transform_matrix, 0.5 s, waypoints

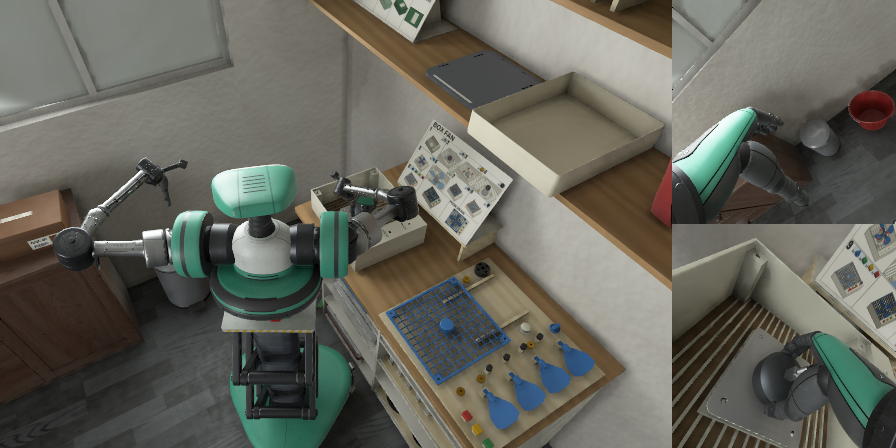R 530 -309 832, 1 1 -100, 46 -89 -1, 71, tips 15 4 125, 23 90 125, 6 91 125, -10 43 56, -22 42 51. L 366 405 1095, 0 0 -100, -91 -42 0, 96, tips 15 12 123, 21 -106 124, 4 -106 125, -13 -107 122, -28 -104 102. Base. Camera -839 -221 2271, 67 1 -74, 1 -100 -1
right matrix: 0.886 0.463 0.009 0.530 0.463 -0.886 0.014 -0.309 0.014 -0.008 -1.000 0.832; gripper: 0.071; thumb: 0.015 0.004 0.125; index: 0.023 0.090 0.125; middle: 0.006 0.091 0.125; ring: -0.010 0.043 0.056; little: -0.022 0.042 0.051
left matrix: 0.425 -0.905 0.001 0.366 -0.905 -0.425 0.002 0.405 -0.002 -0.002 -1.000 1.095; gripper: 0.096; thumb: 0.015 0.012 0.123; index: 0.021 -0.106 0.124; middle: 0.004 -0.106 0.125; ring: -0.013 -0.107 0.122; little: -0.028 -0.104 0.102
base: 0.000 0.000 0.000

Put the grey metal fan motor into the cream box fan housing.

right matrix: 0.886 0.463 0.010 0.529 0.463 -0.886 0.013 -0.308 0.015 -0.007 -1.000 0.826; gripper: 0.056; thumb: 0.016 0.042 0.119; index: 0.021 0.072 0.125; middle: 0.007 0.071 0.122; ring: -0.010 0.044 0.056; little: -0.021 0.041 0.051
left matrix: 0.425 -0.905 0.002 0.365 -0.905 -0.425 0.002 0.405 -0.001 -0.003 -1.000 1.096
